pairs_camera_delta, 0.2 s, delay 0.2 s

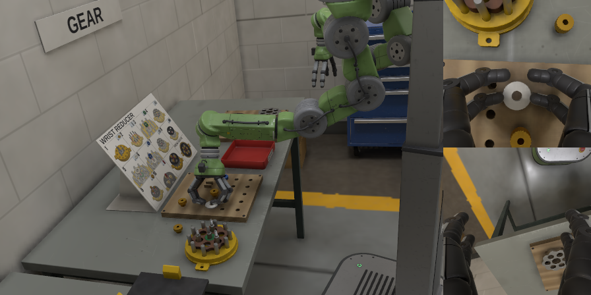R 446 -298 1863, 14 89 44, -55 44 -71, 126, tips 18 -74 147, 18 74 147, -18 74 147, -18 -74 147. L -37 183 1343, -1 100 -1, -95 0 30, 19, tips 19 19 128, 18 -16 127, -18 -25 130, -18 26 130. Base. Camera 761, -14 -89 -44

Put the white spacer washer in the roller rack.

R: position x=+1 y=+0 z=+0 | L: position x=+2 y=+4 z=+2 rotation rx=+0.3 ry=+0.0 rz=+0.3 grip=-1 thumb thumb_x=+0 thumb_y=+1 thumb_z=+1 index index_x=+0 index_y=+0 index_z=+0 middle middle_x=+0 middle_y=+10 middle_z=-4 ring ring_x=+0 ring_y=-10 ring_z=-4 | base forward=+0 left=+0 turn_left=+0.0
